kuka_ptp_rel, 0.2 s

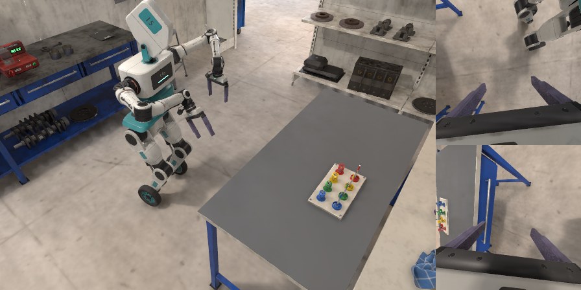R joints 100 32 -105 120 -122 84 14, 502 -126 911, 56 -11 -82, -80 16 -57, 128. L joints 116 60 -115 122 100 -81 -44, 381 259 911, 0 0 -100, -98 20 0, 128. Torso joints 319. Base. Camera 1224 -1258 2052, -36 64 -67, 88 47 -2

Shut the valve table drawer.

R: PTP_REL {A1 -0.01, A2 -0.08, A3 0.01, A4 -0.16, A5 0.02, A6 -0.04, A7 -0.07}
